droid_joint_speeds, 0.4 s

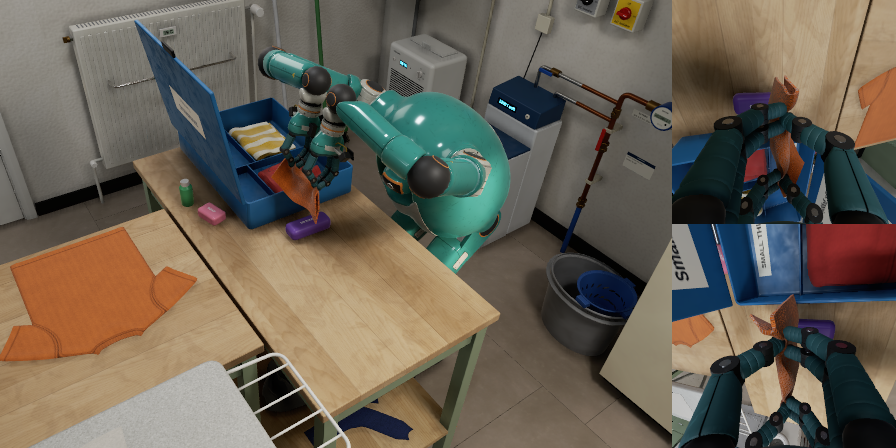R joints 143 56 -67 108 103 -102 -94, 469 -51 1006, 28 0 -96, -96 1 -28, 0, tips 0 -7 143, 12 7 144, -12 6 144. L joints 147 59 -73 109 -74 98 84, 468 61 1008, 28 0 -96, 96 0 28, 0, tips 0 4 142, 12 -5 144, -12 -6 144. Torso joints 305. Base. Camera 1133 1124 1925, -44 -63 -64, -84 54 4

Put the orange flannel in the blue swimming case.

[0.00, 0.00, 0.00, 0.00, 0.00, 0.00, 0.00, 1.00, 0.000, 0.000, 0.000, 0.000, 0.000, 0.000, 0.000, 0.000, 0.000, 0.00, 0.00, 0.00, -0.01, 0.00, 0.00, -0.01, 1.00, 0.000, 0.000, 0.000, 0.000, 0.000, 0.000, 0.000, 0.000, 0.000, 0.000, -0.016, -0.114, 0.007]
